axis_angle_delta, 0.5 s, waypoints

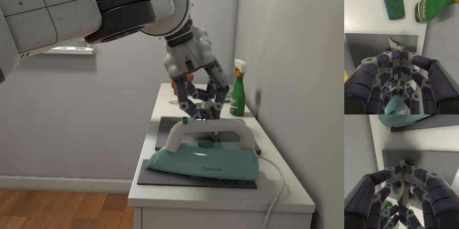R 937 -33 902, 36 -20 -91, -79 45 -41, 0, tips 30 -12 232, 29 13 232, -29 12 231, -29 -13 231. L 1012 98 934, 36 -19 -92, 80 -45 40, 0, tips 29 12 233, 29 -12 232, -29 -12 232, -29 12 232. Camera 331 -857 1201, 47 83 -29, 87 -49 2

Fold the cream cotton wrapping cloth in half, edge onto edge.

right position: -4.2 2.4 -2.8; rotation: -0.53 -0.85 0.01 4.9; thumb: 0.0 1.7 -0.8; index: 0.0 -2.4 -1.1; middle: 0.0 -2.3 -1.1; ring: 0.0 2.3 -1.1
left position: -5.6 3.2 -4.9; rotation: -0.60 -0.79 -0.11 5.5; thumb: 0.0 -1.8 -0.8; index: 0.0 2.5 -1.2; middle: 0.0 2.5 -1.2; ring: 0.0 -2.5 -1.2
